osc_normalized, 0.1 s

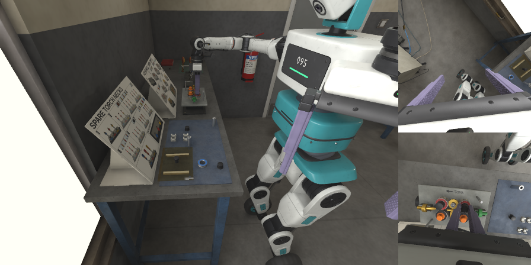R 411 -477 116, 0 0 -100, 12 99 0, 22. L 306 378 323, 0 0 -100, 76 -65 0, 128. Base. Camera 532 523 542, -11 -80 -59, -99 13 1

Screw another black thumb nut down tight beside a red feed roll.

[0.000, 0.000, 0.000, 0.000, 0.000, -0.212, 0.77, 0.000, 0.000, 0.000, 0.000, 0.000, 0.000, -1.00, 0.000, 0.000, 0.000]
